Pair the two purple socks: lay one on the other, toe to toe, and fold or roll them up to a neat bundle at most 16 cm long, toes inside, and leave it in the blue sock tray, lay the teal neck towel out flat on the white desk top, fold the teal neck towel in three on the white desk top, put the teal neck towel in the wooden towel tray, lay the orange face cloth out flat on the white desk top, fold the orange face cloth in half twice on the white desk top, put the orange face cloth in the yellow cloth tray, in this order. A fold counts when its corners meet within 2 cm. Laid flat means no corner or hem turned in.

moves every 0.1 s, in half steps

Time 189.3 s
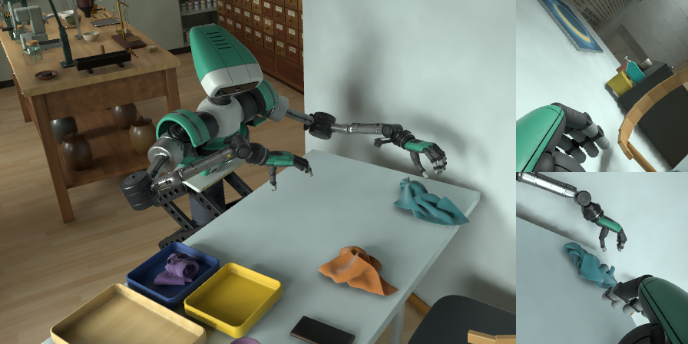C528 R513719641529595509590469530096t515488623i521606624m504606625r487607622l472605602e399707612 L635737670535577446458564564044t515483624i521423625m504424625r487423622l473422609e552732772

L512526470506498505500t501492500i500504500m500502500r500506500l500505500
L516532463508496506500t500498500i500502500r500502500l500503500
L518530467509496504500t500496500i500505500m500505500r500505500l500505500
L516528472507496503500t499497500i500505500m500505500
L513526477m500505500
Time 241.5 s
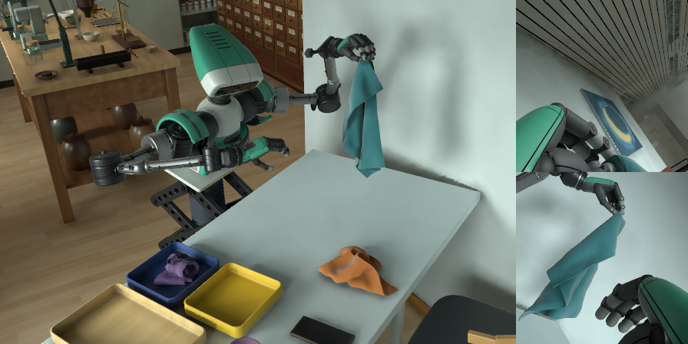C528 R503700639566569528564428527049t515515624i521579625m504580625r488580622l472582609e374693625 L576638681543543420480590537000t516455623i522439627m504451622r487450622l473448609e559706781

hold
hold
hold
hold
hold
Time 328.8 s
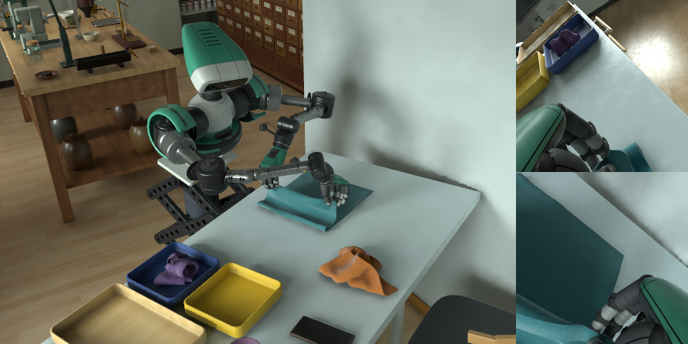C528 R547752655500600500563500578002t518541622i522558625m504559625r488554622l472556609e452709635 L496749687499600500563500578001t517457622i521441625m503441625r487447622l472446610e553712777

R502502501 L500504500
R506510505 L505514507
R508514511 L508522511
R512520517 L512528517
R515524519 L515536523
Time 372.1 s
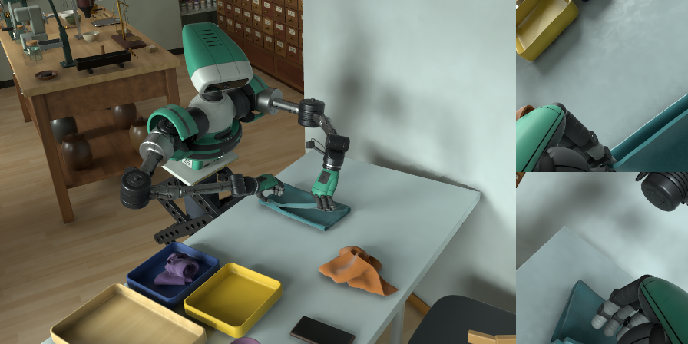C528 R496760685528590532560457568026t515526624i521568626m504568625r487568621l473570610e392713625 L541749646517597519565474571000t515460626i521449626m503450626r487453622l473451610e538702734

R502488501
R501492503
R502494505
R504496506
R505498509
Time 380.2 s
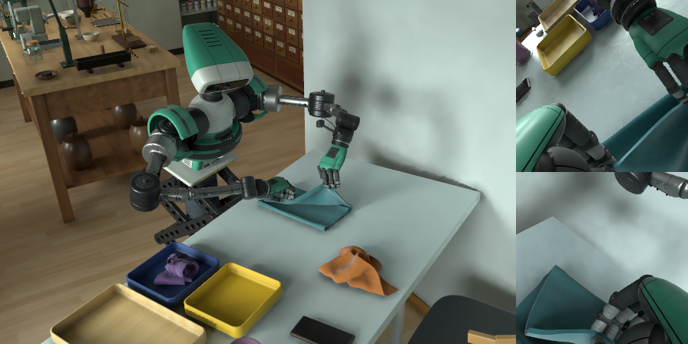C528 R506760678529591531561458567001t516544620i520559623m504561623r487561622l472564610e400715624 L546737661506600506566492574000t515460625i521449626m503449626r487453622l473451610e550703755

R499500497t501511495i500490497m500496499r500497500l500497500
R497498496t501512495i500489497r500497500l500497500
Rr500497500
Rm500498500l500498500
Rt501513495i499488496m500498500r500498500l500498500
Rr500498500
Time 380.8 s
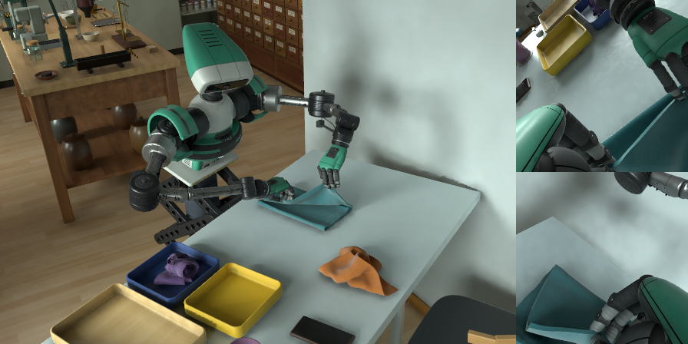C528 R506760677529591531561458567000t516545621i521559625m504557623r487556622l472558610e399715624 L546737661506600506566492574000t515460625i521449626m503449626r487453622l473451610e550703755

Rm500497500l500498500
Rt502514494i499487496r500498500l500498500
Ri499486495m500497499
Rt502515494m500497499r500498500l500498500
Rt502516493i499486495m500497499r500498500
hold
Ri499485495m501496499l500499500
R501490507496500505500r500499500 L503496504499500502500
R504476515491500509500t502516493l500498500 L507494508
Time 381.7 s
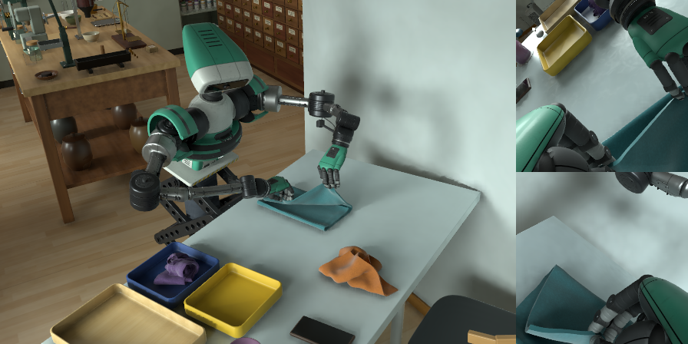C528 R506759678527592530561460568000t516545622i522558626m505555624r487553622l472555610e400714623 L546737662505600506566492574000t515460625i521449626m503449626r487453622l473451610e550703755

R507464521488500512500t502517492i498485494m500496498r500498500 L513492511497500501500
R509462522488500512500 L513492511496500503500
R511464523488500512500 L513492511
R511466523488500510500 L514492509496500503500
R513470524488500510500e544468497 L515492510
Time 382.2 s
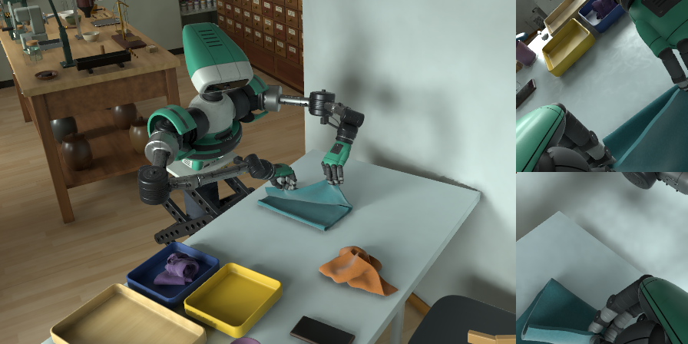C528 R508750683518596520564473572000t516545622i522558626m504555624r487551622l472553610e408708622 L550735664503600503566495575000t515460625i521449626m503449626r487453622l473451610e551703758

R515472525488500510500 L514494511496500503500
R516474528488500510500 L514496513
R516474530489500508500 L515498514496500503500
R518476531489500508500 L518494513496500505500
R519476529489500508500 L520494514496500505500
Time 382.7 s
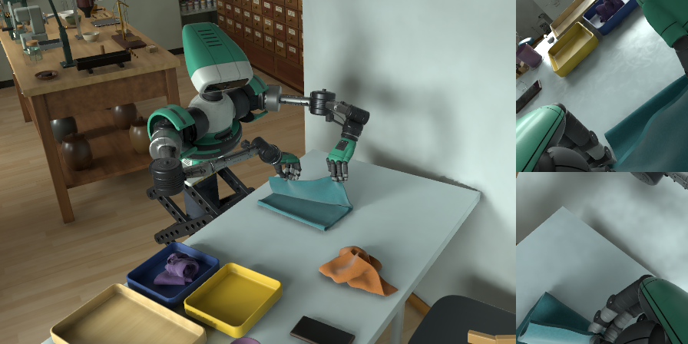C528 R512744689510599511566486574000t516545622i522558626m504555624r487551622l472553610e420701622 L554734667501600500567500575000t515460625i521449626m503449626r487453622l473451610e552704761

R520478532491500509500 L520494514496500505500
R522478533492500507500 L520496514
R524480534492500507500 L520494514496500505500
R524482534492500507500e556470518 L522494515496500505500
R523484536492500507500 L523496516496500505500
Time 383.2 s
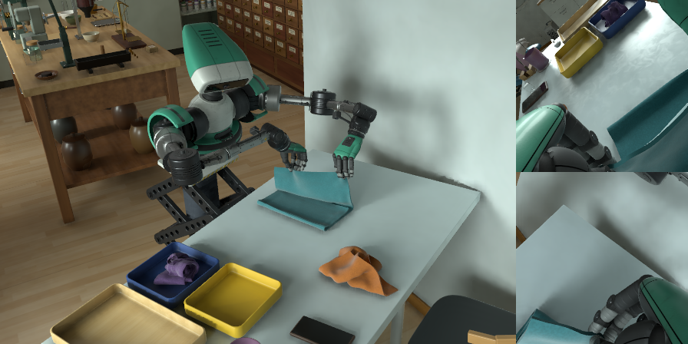C528 R517740697503600504567496574000t516545622i522557626m504555624r487551622l472553610e434695625 L559733670497600496567505575000t515459625i521449626m503449626r487453622l473451610e553705764

R523486536492500507500 L522498515496500505500
R516490526494500504500 L514498511
R507494512
hold
hold
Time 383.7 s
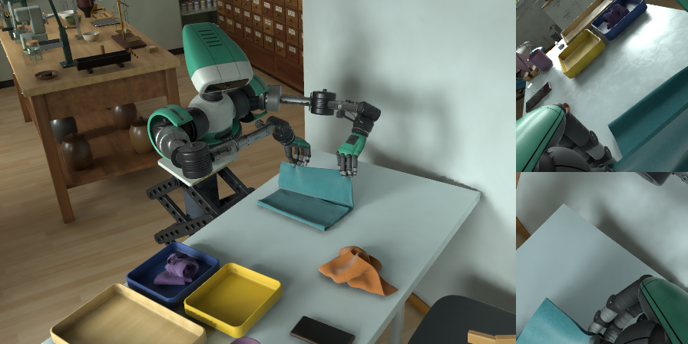C528 R520738701500600500567500574000t516545622i522557626m504555624r487551622l472553610e441692628 L561733672495600495566507574000t515459625i521449626m503449626r487453622l473451610e553705766

hold
hold
hold
hold
hold
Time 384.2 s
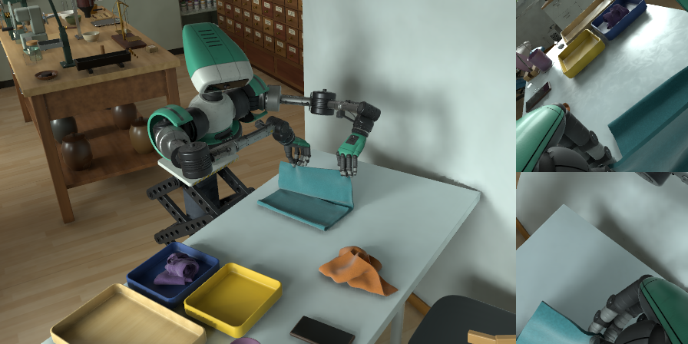C528 R520738701500600500567500574000t516545622i522557626m504555624r487551622l472553610e441692628 L561733672496600495566507574000t515459625i521449626m503449626r487453622l473451610e553705766

hold
hold
hold
hold
hold
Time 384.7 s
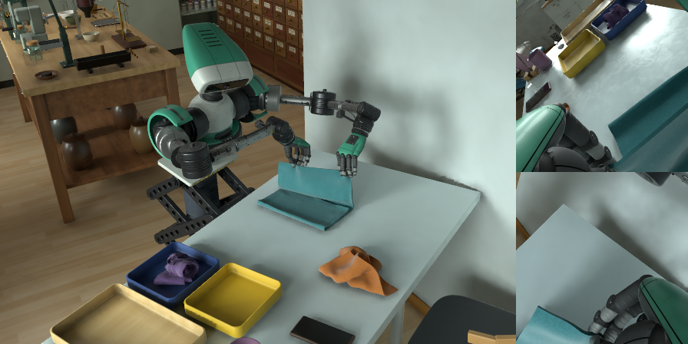C528 R520738701500600500567500574000t516545622i522557626m504555624r487551622l472553610e441692628 L561733672496600495566507574000t515459625i521449626m503449626r487453622l473451610e553705766

hold
R492504489503500499500 L491506487502500496500e498492490
R483508481506500496500 L482512473505502494500
R477510473507500495500 L475516465508502493500
R477512473508498493500 L475518464511500492500
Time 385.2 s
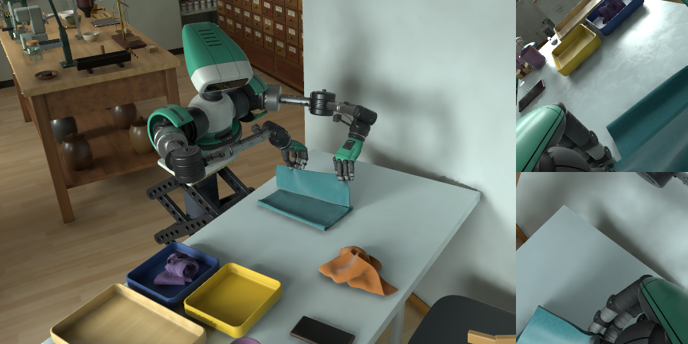C528 R517739698503600504567495574000t516545622i522557626m504555624r487551622l472553610e436694626 L558736667499600499567501574000t515459625i521449626m503449626r487453622l473451610e552704762

R479514474508500493500 L476520466509500491500
R480514477507500495500 L477522469509500491500
R479514479507500495500 L476522471508500493500
R480516477508500493500 L475522470509500491500
R479518474508500493500 L476524471509500491500
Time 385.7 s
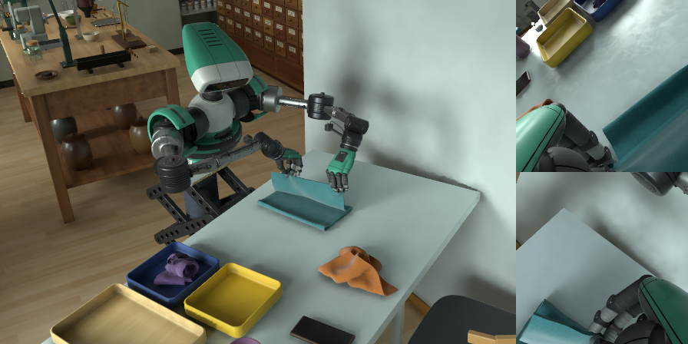C528 R512743692509599511566486574000t516545622i522557626m504555624r487552622l472553610e424700623 L552741660506600507567490574000t515459625i521449626m503449626r487453622l473451610e549704752

R481520475508500493500 L476524471509500491500
R480522477511500492500 L478526472509500491500
R479524479511500492500 L478526472509500491500
R479524479511500492500 L479528474509500491500
R481524480509500491500 L479528474509500491500e480492464
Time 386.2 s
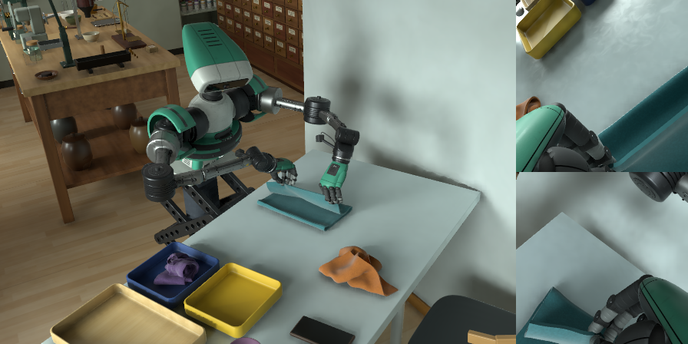C528 R508749686516597519565475572000t516545622i522558626m504555624r487552622l472553610e412706622 L547748653514598515566480572000t515459625i521449626m503449626r487453622l473451610e544704743

R482524482509500491500 L482526478509500491500
R484522483508500493500 L482524478509500491500
R485520484508500493500 L483522481508500493500
R488518483507500495500 L485520481505500494500
R487516485507500495500 L487518485505500494500
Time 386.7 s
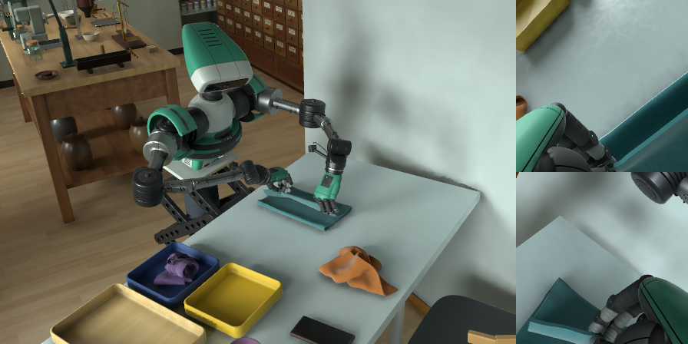C528 R505754682522594525563466570000t516545622i522558626m504555624r487552622l472553610e403710622 L543754648520596522564470571000t515459625i521449626m503450626r487453622l473451610e539703735

R487516485507500495500 L487520485505500494500
R488516488504500495500 L485518484505500494500
R488514488504500495500 L487518485505500494500
R489514490504500495500 L490516488504500495500
R491512491504500495500 L491514491504500497500
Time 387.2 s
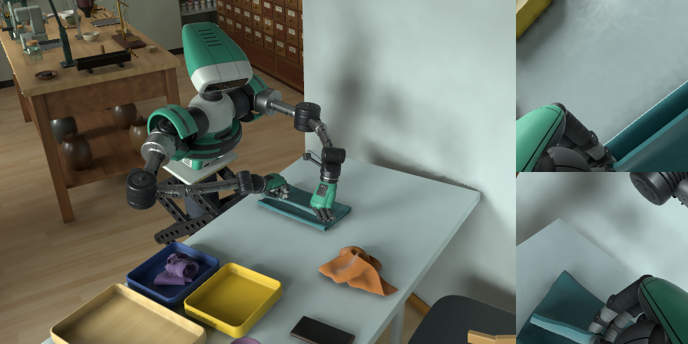C528 R502758679526592530561460568000t516545622i522558626m504555624r487552622l472553610e397713624 L541759645524593527563464569000t515459625i521449626m503450626r487453622l473451610e534704729

R495508496 L494508495
L496502498501500498500
hold
hold
R496500498
R494500495503500499500 L499500497503500499500
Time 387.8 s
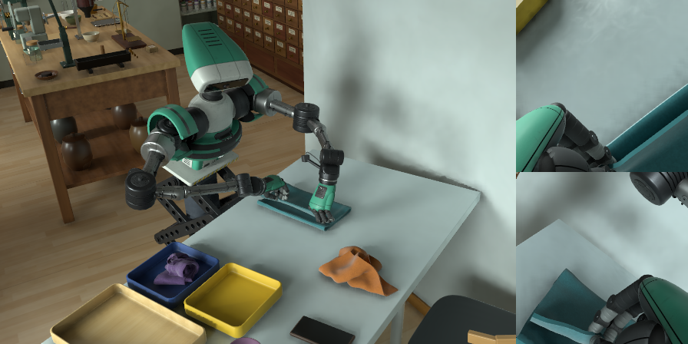C528 R502759679527591530561460568000t516545622i522558626m504555624r487552622l472553610e396713624 L540759645525593527562463569000t515459625i521449626m503450626r487453622l473451610e533704728

R493500492 L497500496504500497500
R493500492 L495500496
R492502494 L497498496502500496500
R494502495 L497500496
R492500494503500499500 L495500496504500497500
